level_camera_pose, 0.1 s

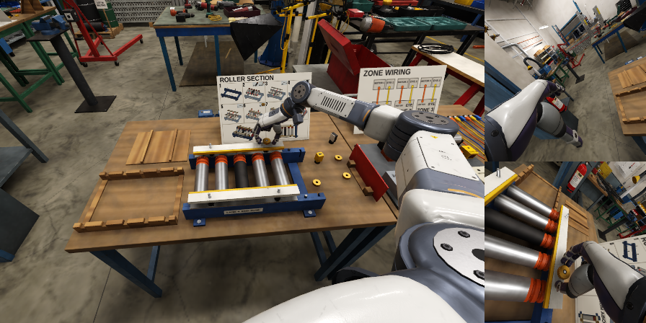R 94 522 607, 0 100 0, -98 0 19, 38, tips 15 20 125, 23 74 125, 6 73 125, -10 40 66, -22 40 59. L -530 172 89, -19 91 38, 41 42 -81, 96, tips 15 12 123, 21 -106 124, 4 -106 125, -13 -107 122, -28 -104 102. Base. Camera 657, 0 72 69, 100 0 0
R524631402500600500402500519038t500500500i500500500m500500500r500500500l500500500 L368543272481591538541542419096t500500500i500500500m500500500r500500500l500500500 B500500500

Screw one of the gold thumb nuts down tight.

R524630402500600500400500501038 L367543272
